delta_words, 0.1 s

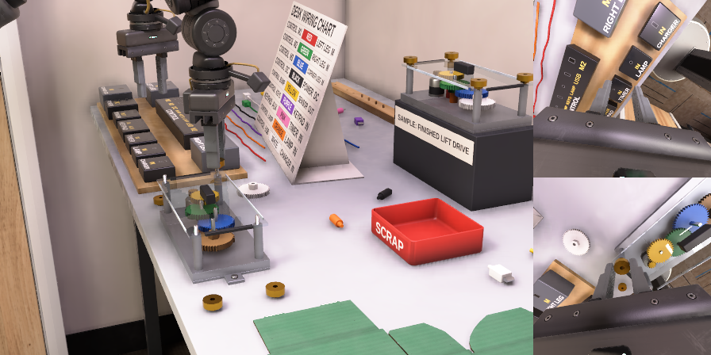R -96 372 1109, 0 100 0, -19 0 -98, 25. L -240 318 1390, 0 100 0, -81 0 -59, 35. Base. Camera 1272, -1 35 94, 100 3 0

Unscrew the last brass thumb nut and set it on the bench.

R up 4 close 4 L right 0 B500500500
